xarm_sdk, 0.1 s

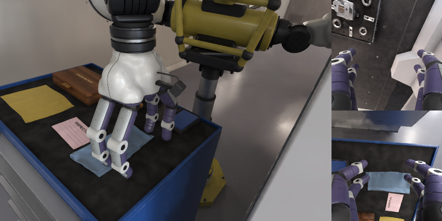R 883 13 48, -1 9 -100, 98 -18 -2, 128, tips 29 -77 235, 29 77 235, -29 77 235, -29 -77 234. L 517 867 134, 0 0 -100, 0 -100 0, 202, tips 29 117 235, 29 -117 234, -29 -117 234, -29 117 234. Camera 1250 206 417, -79 -29 -54, -40 91 10
right.set_servo_cartesian([883.1, 13.3, 48.2, -178.7, -4.8, 79.7])
right.set_gripper_position(540)
right.move_thumb(29.4, -77.0, 234.9)
right.move_index(29.5, 76.7, 234.6)
right.move_middle(-29.5, 76.5, 234.7)
right.move_ring(-29.5, -77.0, 234.4)
left.set_servo_cartesian([517.1, 867.4, 133.9, -180.0, 0.0, 0.0])
left.set_gripper_position(850)
left.move_thumb(29.5, 116.9, 234.5)
left.move_index(29.5, -116.9, 234.5)
left.move_middle(-29.5, -116.9, 234.5)
left.move_ring(-29.5, 116.9, 234.5)

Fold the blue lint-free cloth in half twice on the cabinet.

right.set_servo_cartesian([883.2, 13.4, 37.2, -178.8, -5.2, 80.1])
right.set_gripper_position(544)
right.move_thumb(29.4, -77.4, 234.9)
right.move_index(29.5, 77.3, 234.6)
right.move_middle(-29.5, 77.2, 234.7)
right.move_ring(-29.5, -77.7, 234.3)
left.set_servo_cartesian([517.3, 867.4, 133.6, -180.0, 0.0, 0.0])
